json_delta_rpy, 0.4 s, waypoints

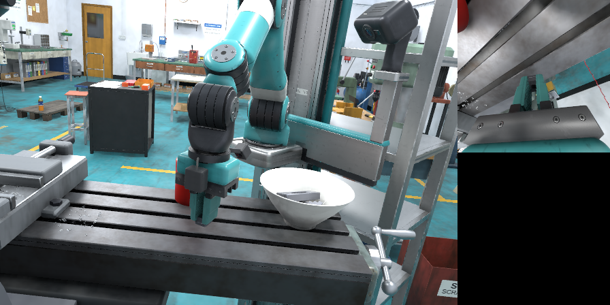R 656 141 1129, 1 0 -100, -36 93 0, 12. Camera 1008 551 1417, -66 -68 -31, -74 67 9

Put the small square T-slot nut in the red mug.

{"arm": {"position": {"x": -69.7, "y": -118.4, "z": 82.9}, "rotation": {"roll": -0.1, "pitch": 0.1, "yaw": -0.1}, "grip": 0.00}}
